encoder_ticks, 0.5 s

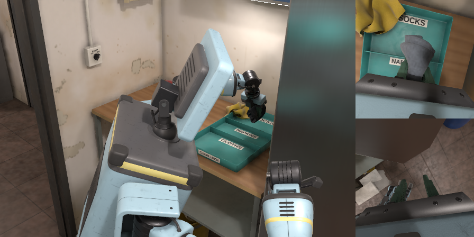R joints 102 46 -58 125 -94 103 48, 433 -178 200, 26 13 -96, 45 -89 0, 43. L joints 119 71 -97 68 -102 75 41, 545 656 121, 27 25 -93, 67 -74 0, 28. Torso joints 453. Base. Camera 63 -954 969, 6 88 -47, 100 -6 0
3212,2570,1384,3466,982,3224,2592,43,3398,2856,948,2820,890,2902,2509,28,453,0,0,2048

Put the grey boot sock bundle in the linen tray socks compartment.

3212,2570,1385,3466,982,3223,2592,43,3381,2813,952,2762,895,2885,2496,28,453,0,0,2048
